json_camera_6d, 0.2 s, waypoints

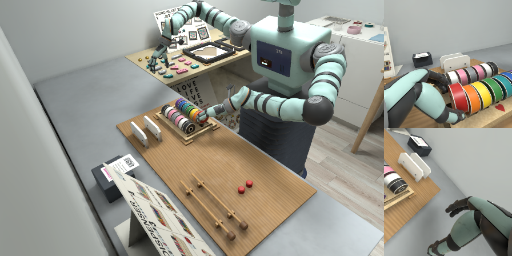R -158 -297 1234, 6 78 62, -80 41 -44, 68, tips 13 -1 105, 20 80 105, 6 79 105. L 54 -47 1081, -43 32 85, 80 -29 52, 49, tips 13 -8 104, 20 -71 105, 5 -68 105. Base. Camera 704, -6 -78 -62
{"right": {"position": [-0.158, -0.297, 1.234], "rotation": [0.594, 0.471, -0.652, -0.802, 0.407, -0.437], "gripper": 0.068, "thumb": [0.013, -0.001, 0.105], "index": [0.020, 0.080, 0.105], "middle": [0.006, 0.079, 0.105]}, "left": {"position": [0.054, -0.047, 1.081], "rotation": [-0.413, -0.901, 0.131, 0.804, -0.294, 0.518], "gripper": 0.049, "thumb": [0.013, -0.008, 0.104], "index": [0.020, -0.071, 0.105], "middle": [0.005, -0.068, 0.105]}, "base": [0.000, 0.000, 0.000]}

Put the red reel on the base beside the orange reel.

{"right": {"position": [-0.158, -0.297, 1.234], "rotation": [0.594, 0.471, -0.652, -0.802, 0.407, -0.437], "gripper": 0.068, "thumb": [0.013, -0.001, 0.105], "index": [0.020, 0.080, 0.105], "middle": [0.006, 0.080, 0.105]}, "left": {"position": [0.055, -0.046, 1.080], "rotation": [-0.426, -0.893, 0.144, 0.797, -0.296, 0.526], "gripper": 0.034, "thumb": [0.015, -0.023, 0.103], "index": [0.019, -0.062, 0.105], "middle": [0.005, -0.063, 0.104]}, "base": [0.000, 0.000, 0.000]}
